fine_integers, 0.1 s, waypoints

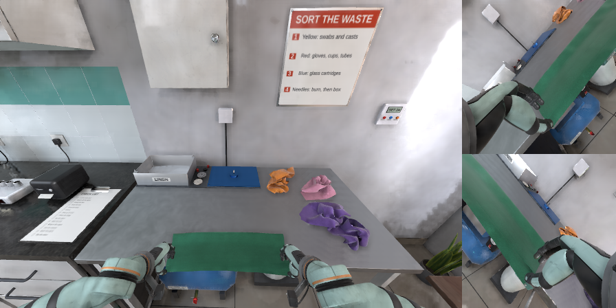R 363 -169 46, 10 3 -99, 98 16 10, 30, tips 13 18 104, 18 61 105, 4 61 105. L 359 214 46, 7 -3 -100, -99 11 -7, 30, tips 12 -18 104, 17 -61 105, 4 -60 105. Base. Head 2 27. Camera 107 3 600, 87 2 -50, 3 -100 0
36303,-16914,4600,19966,23505,1408,2991,1262,1838,10411,1777,6077,10529,356,6100,10485,35894,21393,4644,-20763,23150,-1075,2967,1235,-1823,10444,1732,-6056,10512,376,-6045,10532,0,0,0,262,4730

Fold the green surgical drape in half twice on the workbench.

35229,-17214,4669,18826,22875,3305,2953,1277,1830,10413,1777,6079,10531,360,6045,10496,34687,21487,4643,-19204,22697,-3232,3067,1251,-1829,10445,1727,-6053,10514,302,-6123,10537,3,0,0,262,4730
